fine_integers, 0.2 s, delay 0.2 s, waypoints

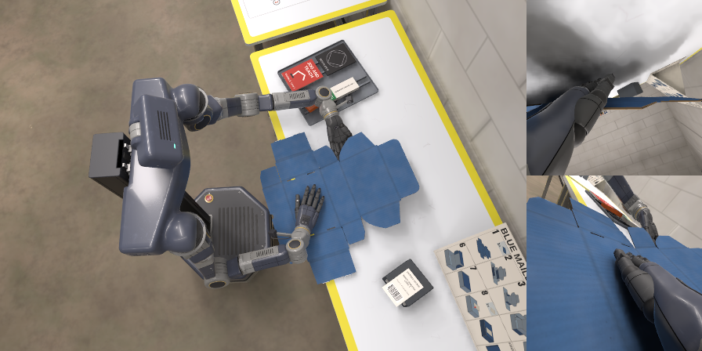R 430 -48 756, 7 35 -93, 32 88 35, 31, tips 55 104 74, 27 144 97, 5 157 98, -18 148 93, -40 124 83. L 624 167 911, 37 -75 55, -5 57 82, 29, tips 56 -104 74, 26 -142 99, 4 -154 102, -18 -145 97, -39 -126 81. Base. Camera 420 -450 2353, -9 33 -94, 99 -3 -10
42988,-4844,75586,5268,30365,5662,3128,5498,10403,7410,2703,14394,9662,463,15668,9794,-1788,14845,9289,-3972,12433,8282,62423,16652,91097,9409,3265,2246,2918,5584,-10357,7427,2647,-14179,9927,402,-15371,10173,-1766,-14524,9721,-3923,-12620,8093,0,0,0

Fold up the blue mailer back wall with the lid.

42864,-4977,73528,5273,30590,5285,1735,5497,10401,7413,2602,14153,9849,427,15326,10227,-1745,14447,9801,-4072,12333,8482,59852,15923,92998,9250,1164,2192,2807,5591,-10353,7429,2720,-14399,9620,397,-15368,10178,-1738,-14471,9796,-4147,-12256,8553,-33,-29,0
